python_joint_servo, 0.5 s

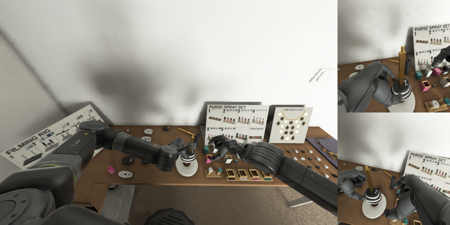R joints 47 55 -63 127 43 -56 73, 400 -102 1001, -6 46 -88, 99 12 0, 43, tips 15 7 125, 15 86 125, 7 44 74, -10 40 66, -22 39 59. L joints 61 33 -96 123 10 -81 133, 402 15 942, 21 -49 -85, -92 -39 0, 33, tips 15 -13 124, 15 -79 125, 6 -43 74, -10 -40 65, -21 -40 58. Torso joints 395. Base. Head 15 42. Camera 73 20 1495, 72 20 -66, 26 -97 0
right.servo_j([0.816, 0.966, -1.099, 2.218, 0.755, -0.971, 1.273])
right.gripper.move(0.043)
right.move_thumb(0.015, 0.007, 0.125)
right.move_index(0.015, 0.086, 0.125)
right.move_middle(0.007, 0.044, 0.074)
right.move_ring(-0.010, 0.040, 0.066)
right.move_little(-0.022, 0.039, 0.059)
left.servo_j([1.061, 0.568, -1.684, 2.146, 0.168, -1.405, 2.329])
left.gripper.move(0.033)
left.move_thumb(0.015, -0.013, 0.124)
left.move_index(0.015, -0.079, 0.125)
left.move_middle(0.006, -0.043, 0.074)
left.move_ring(-0.010, -0.040, 0.065)
left.move_little(-0.021, -0.040, 0.058)
torso.move(0.395)
base.move(0.000, 0.000, 0.000)
head.move(0.264, 0.724)

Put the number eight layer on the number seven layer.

right.move_thumb(0.016, 0.007, 0.125)
right.move_index(0.015, 0.087, 0.125)
right.move_little(-0.021, 0.039, 0.059)
left.servo_j([0.994, 0.823, -1.690, 2.336, 0.087, -1.564, 2.507])
left.gripper.move(0.034)
left.move_index(0.015, -0.080, 0.125)
left.move_ring(-0.010, -0.040, 0.066)
left.move_little(-0.021, -0.039, 0.060)
base.move(0.000, 0.000, -0.001)
head.move(0.266, 0.724)
